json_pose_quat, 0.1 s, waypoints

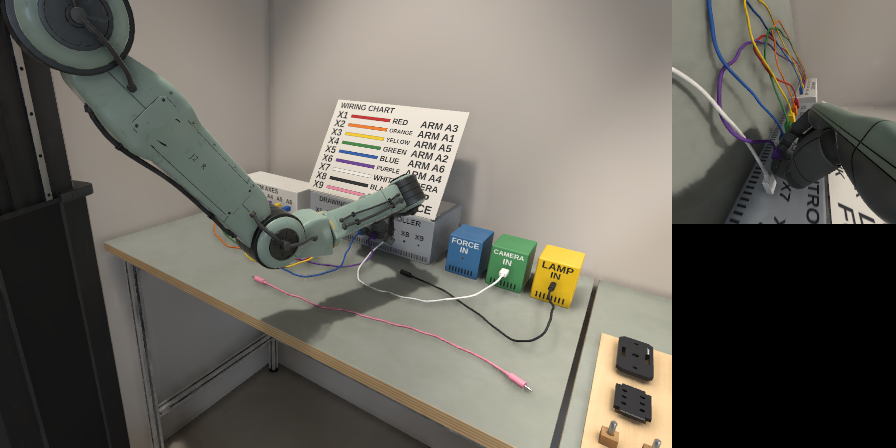R 346 647 61, 15 68 -72, -96 27 6, 1, tips 24 43 147, 27 72 150, 8 54 75, -14 52 68. Base. Camera 514 -430 493, -24 90 -36, 96 27 4
{"arm": {"position": [0.346, 0.647, 0.061], "rotation": [0.282, -0.551, 0.746, 0.246], "gripper": 0.001, "thumb": [0.024, 0.043, 0.147], "index": [0.027, 0.072, 0.150], "middle": [0.008, 0.054, 0.075], "ring": [-0.014, 0.052, 0.068]}, "base": [0.000, 0.000, 0.000]}

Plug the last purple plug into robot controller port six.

{"arm": {"position": [0.349, 0.659, 0.057], "rotation": [0.288, -0.545, 0.749, 0.244], "gripper": 0.000, "thumb": [0.023, 0.069, 0.137], "index": [0.026, 0.044, 0.137], "middle": [0.008, 0.053, 0.076], "ring": [-0.014, 0.051, 0.068]}, "base": [0.000, 0.000, 0.001]}
